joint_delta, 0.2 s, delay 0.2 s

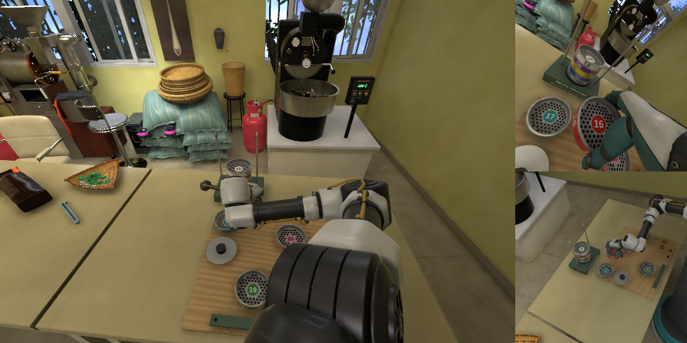R joints -26 66 118 18 -90 109, 318 -534 161, 1 -7 -100, 20 -98 7, 96, tips 15 -13 122, 21 113 119, 4 109 125, -13 108 122, -28 104 102. Torso joints 453. Base. Head -62 38. Camera 30 -82 748, 37 -69 -62, -88 -47 0

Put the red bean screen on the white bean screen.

R750385314466533202498t499510502i500495502m500489501l500501500 B500500500 E501500
